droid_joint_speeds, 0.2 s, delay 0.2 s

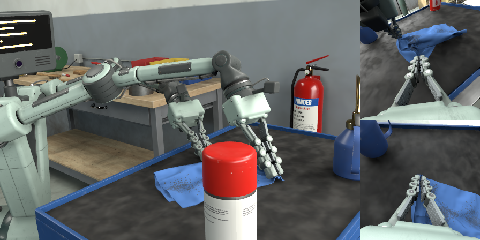R joints 111 0 112 31 41 67 35, 775 -511 23, 27 -51 -82, -88 -47 0, 4. L joints 109 -17 -110 45 -32 28 -32, 653 -389 20, 27 -83 -48, -95 -31 0, 2. Torso joints 256. Camera 576 -1196 331, 3 96 -27, 100 -4 -6

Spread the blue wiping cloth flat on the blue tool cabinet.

[0.14, -0.08, -0.05, 0.19, 0.00, -0.09, -0.14, 1.00, 0.06, 0.07, 0.14, 0.01, 0.02, 0.11, -0.08, 0.95, 0.000]
